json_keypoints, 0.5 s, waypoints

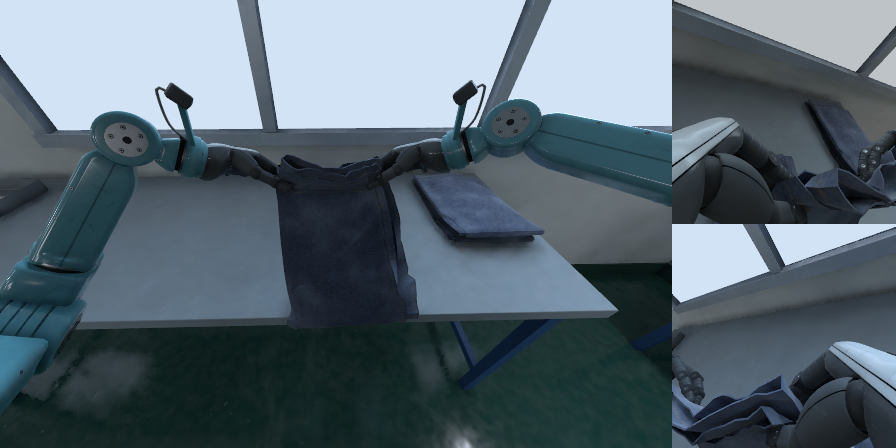R 565 -63 277, -34 84 -42, 92 22 -33, 3, tips 11 38 124, 19 54 124, 4 58 125. L 554 91 278, -23 -88 -41, -94 9 33, 1, tips 14 -34 125, 21 -50 125, 9 -52 127. Base. Head 0 40. Camera 189 0 487, 77 0 -64, 0 -100 0
{"right": {"points": [606.0, -164.2, 326.5, 554.3, -65.7, 280.2, 575.1, -60.8, 272.8], "thumb": [10.7, 38.5, 123.6], "index": [19.0, 54.2, 124.5], "middle": [3.8, 57.9, 125.0]}, "left": {"points": [581.3, 196.5, 327.2, 543.5, 91.8, 281.1, 563.5, 89.9, 274.1], "thumb": [13.6, -34.5, 125.2], "index": [21.4, -49.7, 125.1], "middle": [9.0, -52.0, 126.6]}, "base": [0.0, 0.0, 0.000], "head": [0.000, 0.699]}

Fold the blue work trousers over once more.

{"right": {"points": [565.1, -168.6, 327.2, 514.4, -69.9, 280.6, 532.8, -65.5, 274.0], "thumb": [17.9, 65.9, 111.4], "index": [19.6, 38.7, 117.6], "middle": [4.8, 48.9, 121.0]}, "left": {"points": [541.2, 194.8, 328.1, 503.6, 90.2, 281.8, 522.4, 88.3, 275.2], "thumb": [19.1, -67.6, 110.4], "index": [19.0, -33.0, 116.3], "middle": [4.7, -39.4, 119.7]}, "base": [36.9, 2.2, 0.000]}
